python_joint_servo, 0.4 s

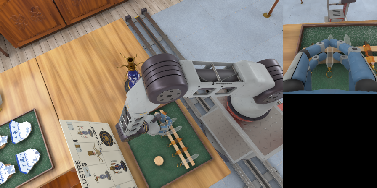R joints 16 57 105 -11 67 -94, 556 -138 41, -77 3 -64, 4 100 0, 0, tips 18 -6 146, 18 6 146, -18 15 145, -18 -16 146. Torso joints 494. Base. Camera 755 135 1037, -15 -42 -89, -87 48 -8
arm.servo_j([0.278, 1.001, 1.831, -0.196, 1.177, -1.649])
arm.gripper.move(0.000)
arm.move_thumb(0.018, -0.006, 0.146)
arm.move_index(0.018, 0.006, 0.146)
arm.move_middle(-0.018, 0.015, 0.145)
arm.move_ring(-0.018, -0.016, 0.146)
torso.move(0.494)
base.move(0.000, 0.000, 0.000)

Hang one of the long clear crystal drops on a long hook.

arm.servo_j([0.276, 0.952, 1.852, -0.193, 1.204, -1.654])
arm.move_thumb(0.018, -0.003, 0.145)
arm.move_index(0.018, 0.001, 0.144)
arm.move_middle(-0.018, 0.010, 0.144)
arm.move_ring(-0.018, -0.011, 0.144)
